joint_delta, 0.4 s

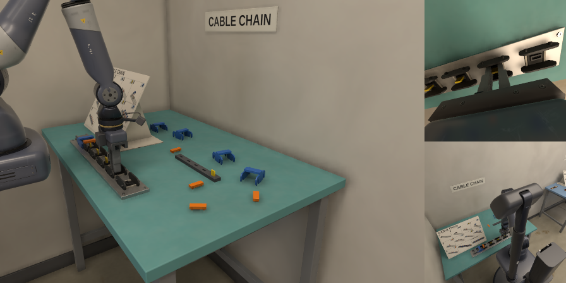R joints 11 45 121 0 14 -10, 341 -52 34, 0 0 -100, -1 -100 0, 15. Torso joints 537. Base. Camera 64 -901 414, 57 75 -33, 80 -60 1

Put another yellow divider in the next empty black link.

R500499499500503500514 B500500500
